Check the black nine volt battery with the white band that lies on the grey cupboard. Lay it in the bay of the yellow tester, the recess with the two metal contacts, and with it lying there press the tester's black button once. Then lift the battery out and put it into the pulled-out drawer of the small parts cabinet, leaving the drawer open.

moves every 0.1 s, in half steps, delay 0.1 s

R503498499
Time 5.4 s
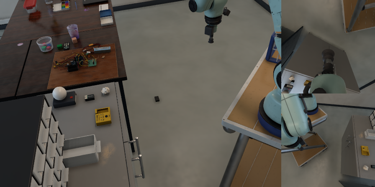C542 R564662508500600500581500442040e577540450

R501498498
R495500496500498500500
R487500496500496500500
R477502493502494501500
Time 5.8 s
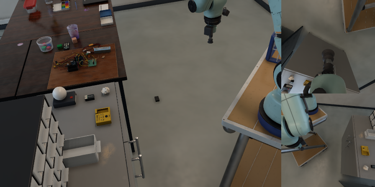C542 R563662508500600500582500443040e577540450

R468502490501490503500
R460504487501488503500
R451504489502486501500
R441504488502484501500
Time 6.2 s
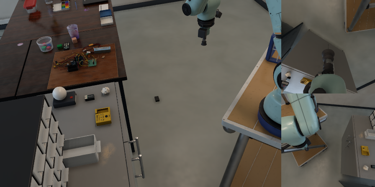C542 R555663506499600501586501449040e574540449

R431506485501484503500
R424508482501482503500
R422508482503480503500
R424510482503480503500
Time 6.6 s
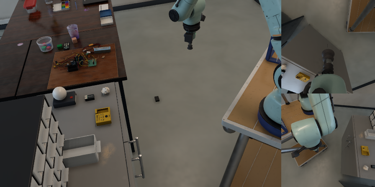C542 R538665502498600503592503462040e567542448

R421510486503478503500
R414510486503476503500
R410512486504476501500
R408514486504478501500
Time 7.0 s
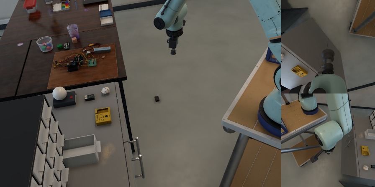C542 R519668499496600504598505479040e559546447

R408514486503478503500
R410512486503476503500
R407512488503476503500
R407514488501476503500
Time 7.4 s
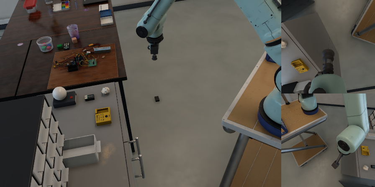C542 R498671496494600506600506497040e549553447

R411514491501476503500
R411514489503478503500
R417516491503480503500
R418518493503480503500
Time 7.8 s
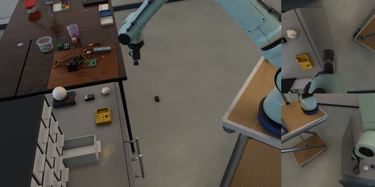C542 R477675494492599506599507514040e540562448

R426518496503482503500
R432518495503482503500
R440516496501484503500
R449514496501486503500
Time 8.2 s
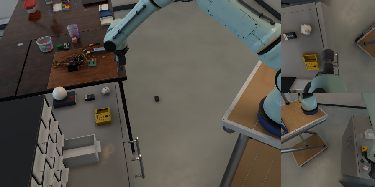C542 R460680493490599507595508529040e531573450

R457510497501490503500
R465506497501492503500
R475504499501492503500
R484502497
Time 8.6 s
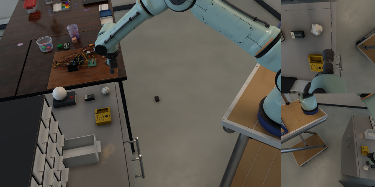C542 R451682492488599507593509536040e527581450

R492498498
hold
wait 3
R504496501
R506496502
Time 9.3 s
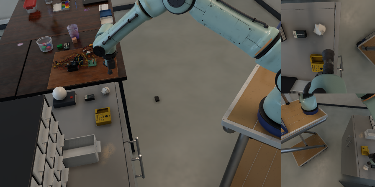C542 R449682492487599507592509537040e526582450

hold
hold
R501498498500498500500
R496500499
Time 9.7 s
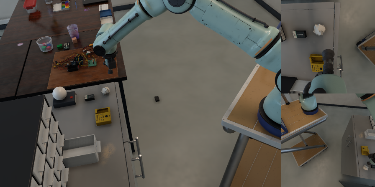C542 R449682492487599507592509537040e526582450

R492502498
R483506495501500503500
R475510494
R466516494501500503500
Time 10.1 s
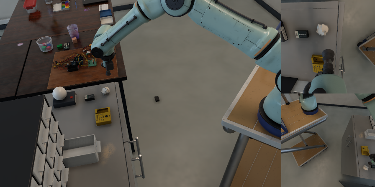C542 R446684491487599507592510538040e524584450

R457520491501500504500
R454522488503500505500
R456524488503500505500
R456528488503498505500
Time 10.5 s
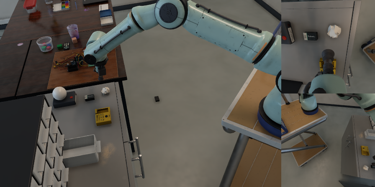C542 R436689489484598508592511538040e519593448

R457532491503498505500
R459534489503500505500
R463534491501500504500
R472530495501500504500
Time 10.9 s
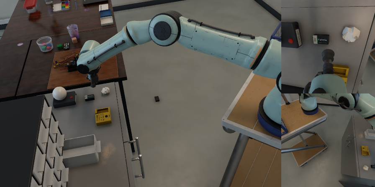C542 R426697487481598510591514539040e514606445

R480526496
R486518498501498503500
R492512500501498503500
hold
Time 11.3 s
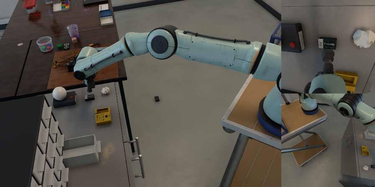C542 R421702486480597510590515540040e511618443

R502498501
hold
hold
R502498501500500500460
R499502502
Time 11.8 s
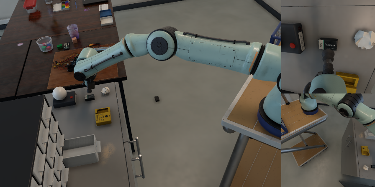C542 R421703486479597510590515540040e511619443

R499506502
R500508500
R500508500
R499508502
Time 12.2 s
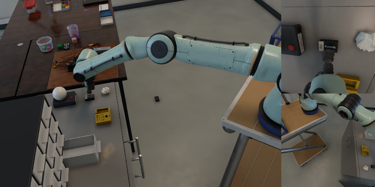C542 R420705487479597510590515540000e510622442

R499508504
R499508502
R502508501
R504508501
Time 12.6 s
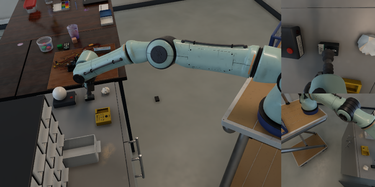C542 R420707487479597510590515540000e510627442

R503506503
R502506501
R500506500
R503504499
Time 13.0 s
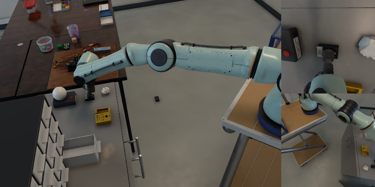C542 R420710487479597510590515540000e510630441

R503502499
R503498499
R503502497
hold
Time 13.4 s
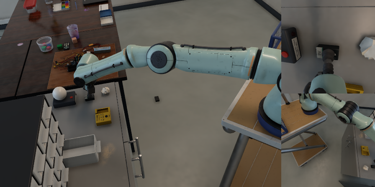C542 R420711487479597510590515540000e510631441

R504500499
R504500499
R502502501
hold
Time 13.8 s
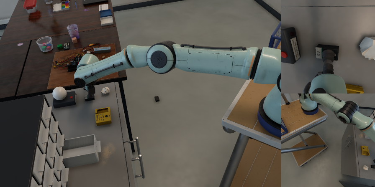C542 R420711487479597510590515540000e510631441

R503502499
hold
R502498501
R502496501
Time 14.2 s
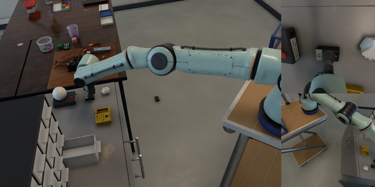C542 R420712487479597510590515540000e510633441

hold
R502498501
hold
hold
R503494499
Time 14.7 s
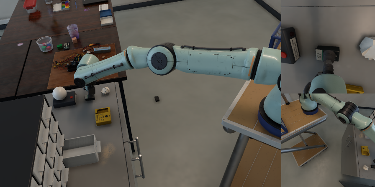C542 R420711487479597510590515540000e510633441

R503488499
R502480501
R504476499
R506470494499502497500
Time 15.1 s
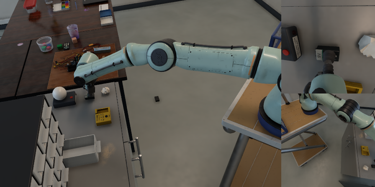C542 R420709487479597510590515540000e510629441

R507464490497502495500
R512464483495500494500
R517462480496500492500
R520464475498500493500
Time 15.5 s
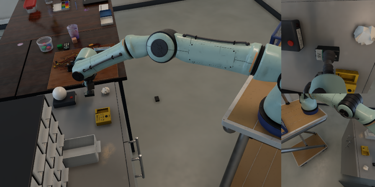C542 R422702484483598508591513539000e510621442

R525468468496500492500
R530472465496500492500
R532476464496500492500
R533482462496500492500
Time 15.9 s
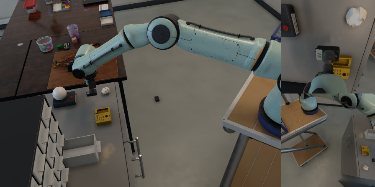C542 R427696477489599506592508539000e512607441

R531488462496500492500
R527492462496500492500
R526494464498500493500
R527498469497500495500
